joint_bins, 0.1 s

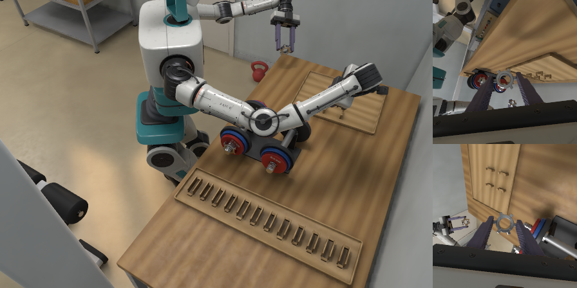R joints 81 40 -43 56 98 -109 51, 566 -267 208, 0 61 -79, -49 -69 -53, 55. L joints 60 34 -33 57 -73 102 -63, 540 179 113, -16 -84 -52, 96 -2 -27, 55. Torso joints 332. Base. Camera 74 -1093 988, 7 65 -76, 99 -13 -1

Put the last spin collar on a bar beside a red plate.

128 128 128 128 128 128 128 91 128 128 128 128 128 128 128 91 128 128 128 115
